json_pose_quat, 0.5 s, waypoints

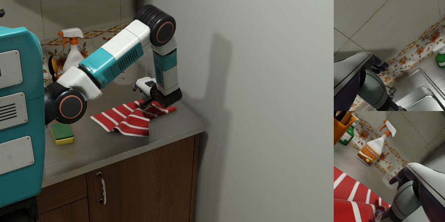R 346 -597 80, 52 -4 -86, 86 1 52, 41, tips 16 6 122, 15 88 122, 6 36 87, -9 31 78, -19 32 70. L 562 -97 309, 0 0 -100, -100 0 0, 93, tips 15 10 122, 21 -103 119, 4 -105 123, -13 -106 119, -28 -102 98. Camera -1085 204 1086, 70 -46 -54, -53 -85 3
{"right": {"position": [0.346, -0.597, 0.080], "rotation": [0.205, 0.683, 0.679, 0.173], "gripper": 0.041, "thumb": [0.016, 0.006, 0.122], "index": [0.015, 0.088, 0.122], "middle": [0.006, 0.036, 0.087], "ring": [-0.009, 0.031, 0.078], "little": [-0.019, 0.032, 0.070]}, "left": {"position": [0.562, -0.097, 0.309], "rotation": [0.000, 0.707, -0.707, 0.000], "gripper": 0.093, "thumb": [0.015, 0.010, 0.122], "index": [0.021, -0.103, 0.119], "middle": [0.004, -0.105, 0.123], "ring": [-0.013, -0.106, 0.119], "little": [-0.028, -0.102, 0.098]}}

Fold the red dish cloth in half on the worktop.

{"right": {"position": [0.349, -0.576, 0.040], "rotation": [0.211, 0.675, 0.674, 0.213], "gripper": 0.032, "thumb": [0.015, 0.011, 0.122], "index": [0.016, 0.078, 0.124], "little": [-0.018, 0.032, 0.070]}, "left": {"position": [0.563, -0.097, 0.309]}}
